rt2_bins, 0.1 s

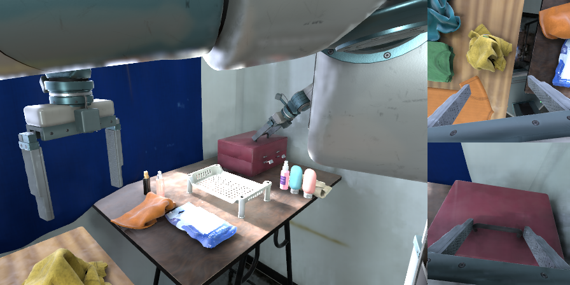R 461 -719 157, 69 -18 -70, -26 -97 0, 112. L 482 199 243, 0 0 -100, 0 -100 0, 128. Base. Camera 70 454 461, 47 -84 -27, -87 -49 1

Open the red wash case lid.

0 128 128 128 128 128 128 36 128 128 128 128 128 128 0 128 128 128
